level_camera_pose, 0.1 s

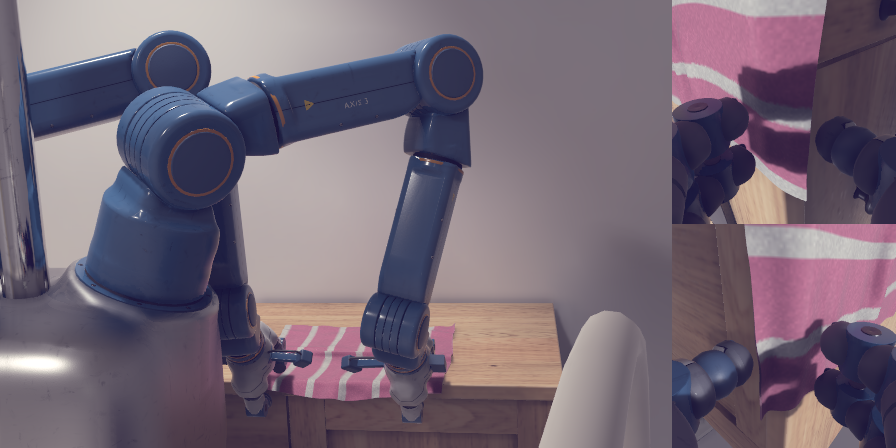R 88 491 1288, 15 64 75, 12 -77 63, 33, tips 0 -28 115, 15 28 117, -15 28 117. L -129 490 1330, 14 69 71, -14 72 -68, 33, tips 0 28 115, 15 -27 117, -15 -27 117. Camera 496, -1 19 98, 100 5 0
R522623572515564575512423563033t500500500i500500500m500500500 L468623582514569571486572432033t500500500i500500500m500500500

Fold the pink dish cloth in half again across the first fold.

R522622573515565575513424563023t500504501i500492501m500491501 L468622583514569571486572432021t500495500i500505500m500508501
